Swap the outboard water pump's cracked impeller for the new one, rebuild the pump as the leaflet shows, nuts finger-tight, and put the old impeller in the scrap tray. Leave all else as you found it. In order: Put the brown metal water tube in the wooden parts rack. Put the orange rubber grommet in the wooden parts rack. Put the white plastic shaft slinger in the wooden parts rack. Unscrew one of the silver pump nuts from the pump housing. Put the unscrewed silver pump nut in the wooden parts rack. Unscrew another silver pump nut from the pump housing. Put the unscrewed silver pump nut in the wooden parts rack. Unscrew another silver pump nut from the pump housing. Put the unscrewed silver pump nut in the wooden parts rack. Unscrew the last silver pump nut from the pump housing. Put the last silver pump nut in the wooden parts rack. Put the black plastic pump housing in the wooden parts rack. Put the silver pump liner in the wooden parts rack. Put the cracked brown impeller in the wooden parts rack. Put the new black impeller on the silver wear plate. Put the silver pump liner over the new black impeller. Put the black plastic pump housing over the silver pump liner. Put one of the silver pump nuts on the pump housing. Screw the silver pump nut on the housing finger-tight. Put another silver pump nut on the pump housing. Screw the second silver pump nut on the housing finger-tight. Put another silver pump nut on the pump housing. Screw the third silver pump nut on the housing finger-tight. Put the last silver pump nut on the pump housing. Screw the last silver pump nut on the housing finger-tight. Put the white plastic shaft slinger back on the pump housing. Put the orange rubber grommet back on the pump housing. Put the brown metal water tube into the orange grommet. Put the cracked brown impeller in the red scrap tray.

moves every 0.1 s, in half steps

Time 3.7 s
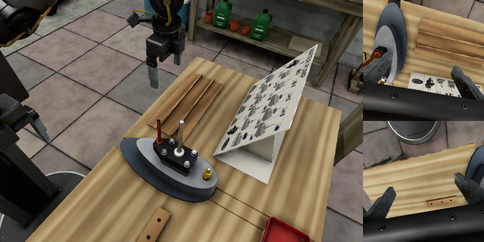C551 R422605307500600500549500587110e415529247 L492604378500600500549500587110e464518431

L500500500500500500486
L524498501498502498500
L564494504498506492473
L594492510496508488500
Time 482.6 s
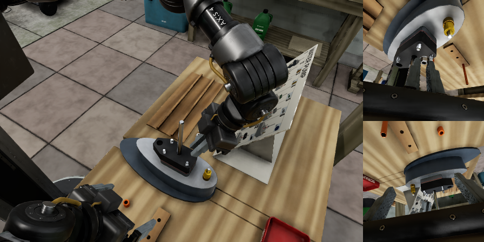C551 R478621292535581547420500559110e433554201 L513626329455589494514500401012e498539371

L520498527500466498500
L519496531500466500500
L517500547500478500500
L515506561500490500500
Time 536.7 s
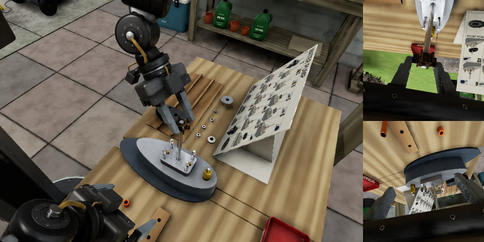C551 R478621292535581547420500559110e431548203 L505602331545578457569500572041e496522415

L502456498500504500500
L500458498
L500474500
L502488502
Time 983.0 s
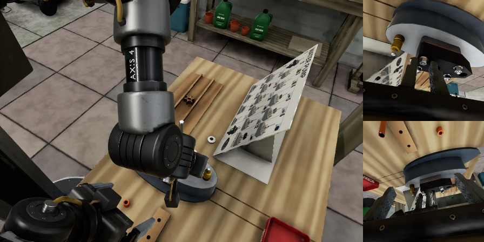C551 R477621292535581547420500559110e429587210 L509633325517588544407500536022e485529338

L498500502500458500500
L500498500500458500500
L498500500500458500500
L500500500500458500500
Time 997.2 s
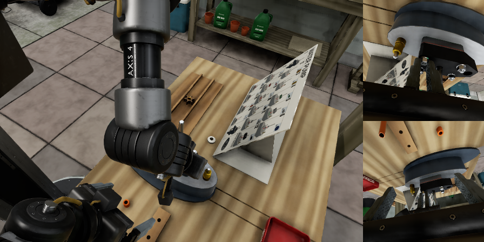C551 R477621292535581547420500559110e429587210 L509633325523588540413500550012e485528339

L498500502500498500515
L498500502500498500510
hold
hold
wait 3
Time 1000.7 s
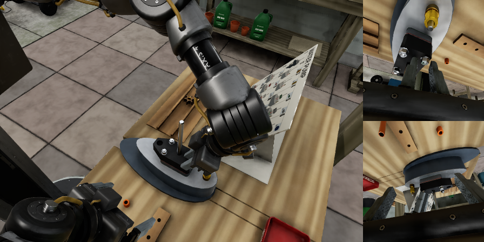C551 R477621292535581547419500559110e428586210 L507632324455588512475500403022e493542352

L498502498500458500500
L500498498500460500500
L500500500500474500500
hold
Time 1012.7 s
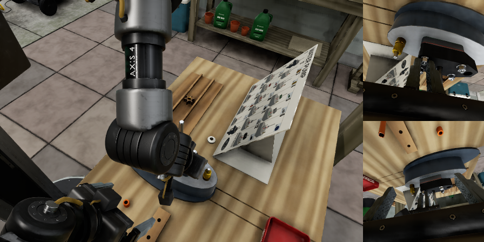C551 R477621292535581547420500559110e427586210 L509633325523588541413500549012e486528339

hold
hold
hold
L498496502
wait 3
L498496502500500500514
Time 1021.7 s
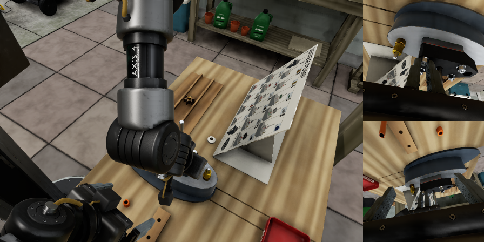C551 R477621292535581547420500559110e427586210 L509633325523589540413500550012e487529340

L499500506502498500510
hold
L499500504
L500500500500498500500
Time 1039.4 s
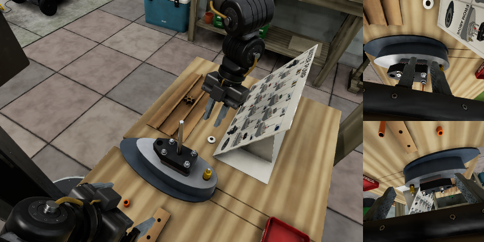C551 R477621292535581547420500559110e427586210 L525624353479594474575499434027e497540411

hold
L501502506500492498500
L504506515501478496500
L505510521499468494504
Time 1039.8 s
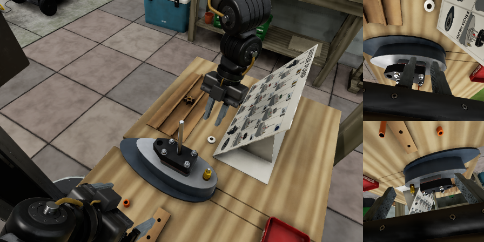C551 R477621292535581547420500559110e427586210 L526625354483595473581498442027e496541414

L507512523497464491500
L507514521497462491500
L509516520497462493500e481512546
L507520517495462495500
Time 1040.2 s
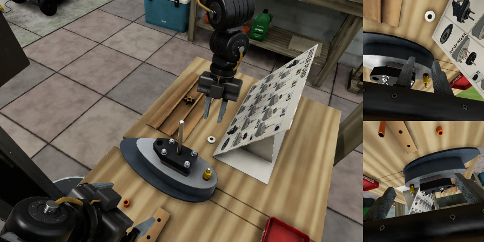C551 R477621292535581547420500559110e427586210 L528628359496595468594493465031e492544424

L508522515493462495500
L506524513493462495500
L506526511493462495500
L507526509491462495500
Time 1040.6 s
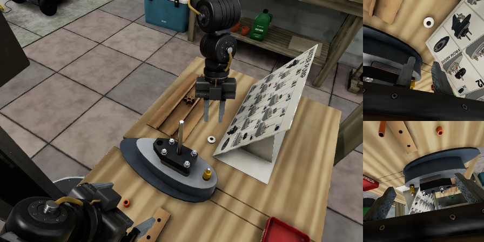C551 R477621292535581547420500559110e427586210 L529633361508593464599488492031e488549432

L509526509488462496500
L509524509488464496504
L507524507486464496500
L505524507484464496500
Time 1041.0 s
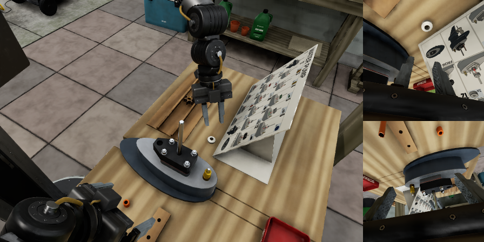C551 R477621292535581547420500559110e427586210 L531638363521589459597486519035e484554438

L505526505484466498500
L507526507484466498500
L507524505482466497500
L507524505480466499500e481520519
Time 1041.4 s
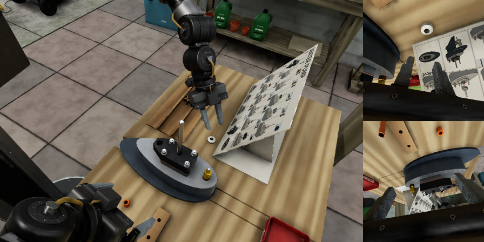C551 R477621292535581547420500559110e427586210 L532644364532584456589489544035e480560443

L508522503480466499500
L506524501480468499500
L506524501478468499500
L506530503480472499504
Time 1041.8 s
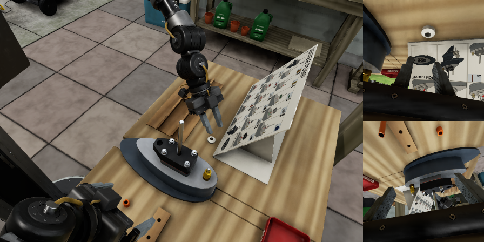C551 R477621292535581547420500559110e427586210 L534649364543577452577497564035e476565445

L505540505486482500500
L506546501492490499500
L506546499
L502534498
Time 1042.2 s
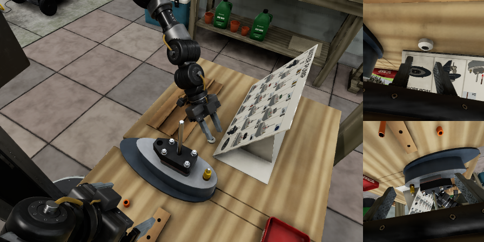C551 R477621292535581547420500559110e427586210 L535658364546574452572500569039e475572444

L500518498
L500504500500500500503
hold
hold
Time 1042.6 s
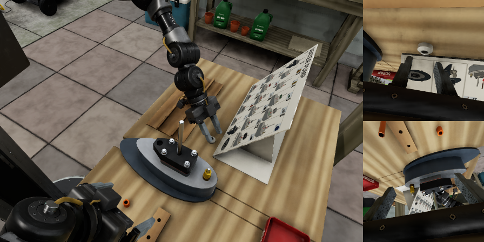C551 R477621292535581547420500559110e427586210 L535659364546574452572500569042e475573443

hold
L498500500500500500495
hold
hold
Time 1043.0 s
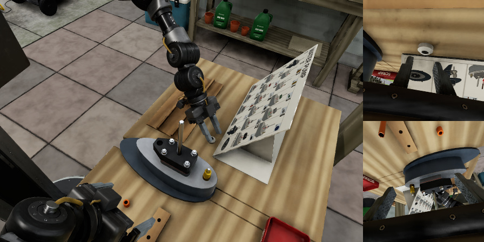C551 R477621292535581547420500559110e427586210 L535659364546574452572500569037e475573443

hold
L498514500
L494526499
L494526501
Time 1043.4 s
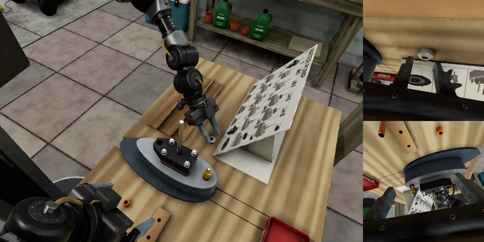C551 R477621292535581547420500559110e427586210 L534662364546574452573500569037e475574443

L498518502500500500503
L498512502
L498510500500500500495
hold
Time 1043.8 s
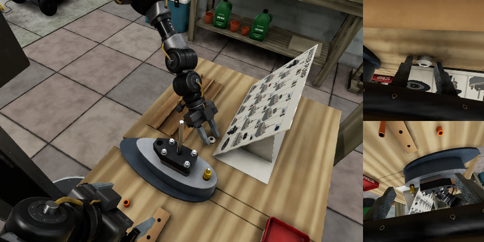C551 R477621292535581547420500559110e427586210 L534665364546574451573500569040e474576442

L500504500
hold
hold
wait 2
L500500500500500500465
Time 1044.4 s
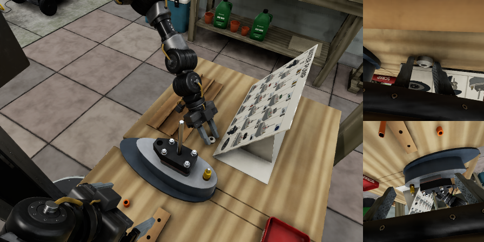C551 R477621292535581547420500559110e427586210 L534665365546574451573500569035e474576442

hold
hold
hold
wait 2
L497484504
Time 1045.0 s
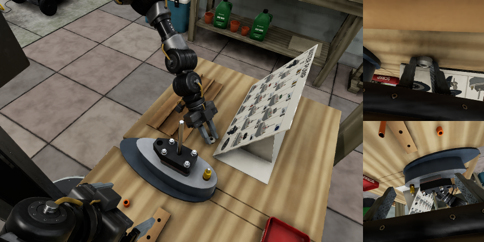C551 R477621292535581547420500559110e427586210 L534665365546574451573500569026e474576442

L495464505
L493442505e497462522
L490430502
L488426500
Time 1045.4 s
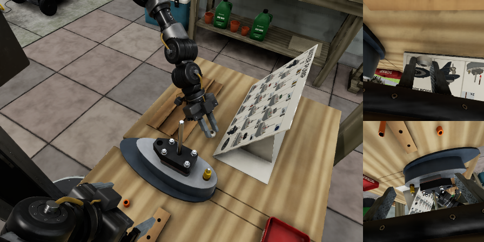C551 R477621292535581547420500559110e427586210 L533655366546574451572500569026e473570446

L486426496
L485422490
L482420487
L482416487
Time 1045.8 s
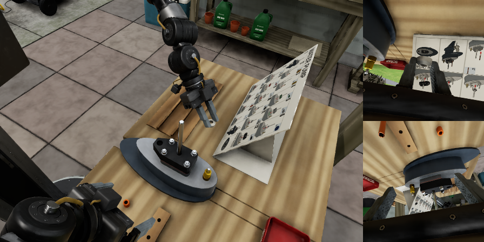C551 R477621292535581547420500559110e427586210 L529639364546574452572500569026e472563451

L482416483e505458509
L481418481
L479422477
L478422472
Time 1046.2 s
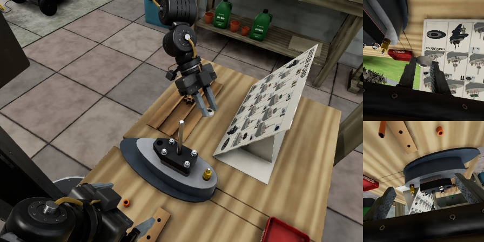C551 R477621292535581547420500559110e427586210 L525622361546574451572500569026e473555452

L476424470
L471426465
L468430461
L462436456
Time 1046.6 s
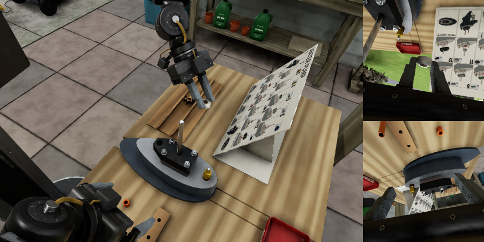C551 R477621292535581547420500559110e427586210 L520607354546574451572500569026e477549449

L459444451e539460457
L458454445
L459460439
L459476437
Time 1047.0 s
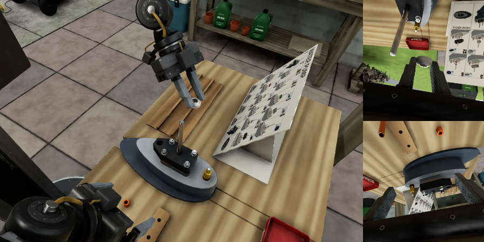C551 R477621292535581547420500559110e427586210 L511597344546574451572500569026e485541438

L463490440
L470502447
L480506457
L490506476
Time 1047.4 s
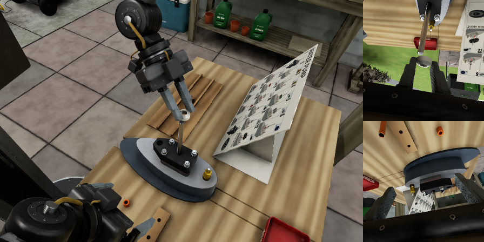C551 R477621292535581547420500559110e427586210 L505596333546574451573500569026e492538424

L495502491
hold
hold
hold
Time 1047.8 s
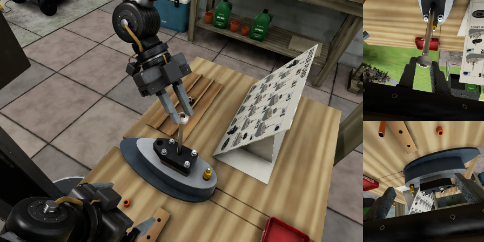C551 R477621292535581547420500559110e427586210 L504597332546574451573500569026e493538422

L500504500
L500508498
L500510498
L500508498
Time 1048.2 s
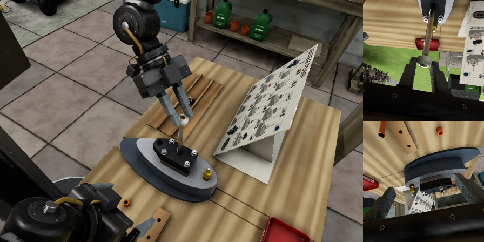C551 R477621292535581547420500559110e427586210 L504598331546574451573500569026e493539422

L500506500
L500506500
L498506500
L498506500
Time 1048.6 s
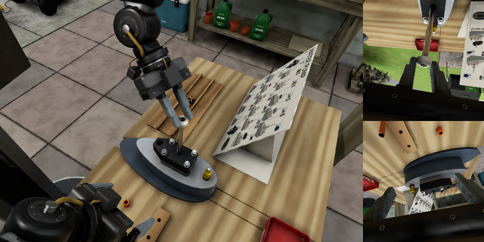C551 R477621292535581547420500559110e427586210 L504599331546574451573500569026e493540422

L500508500
L500508500
L500504500
hold
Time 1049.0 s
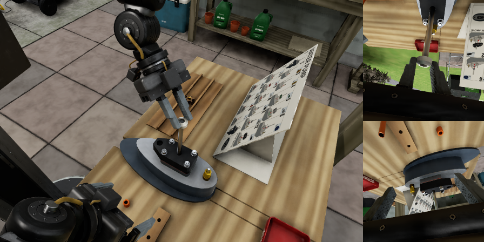C551 R477621292535581547420500559110e427586210 L504601331546574451573500569026e493542422

hold
L500514500
L500532500
L498548500
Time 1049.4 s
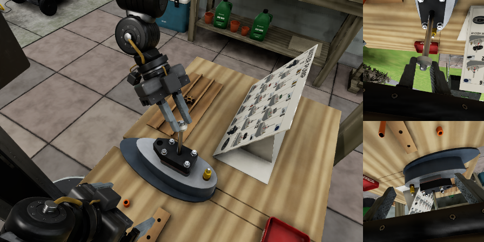C551 R477621292535581547420500559110e427586210 L504605331546574451573500569026e493544423

L498552500
L498554500
L500554500
L500554498
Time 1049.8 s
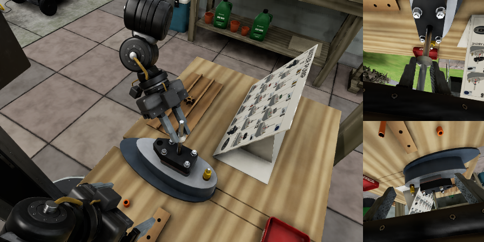C551 R477621292535581547420500559110e427586210 L504616331546574452573500569026e492554424

L500554498
L500554498
L500552500
L500546498e487534508
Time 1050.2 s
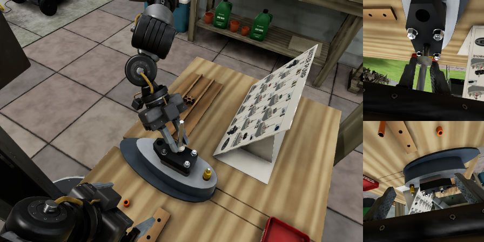C551 R477621292535581547420500559110e427586210 L504627331546574451573500569026e488565427

L500536498
L498522498
hold
hold
hold
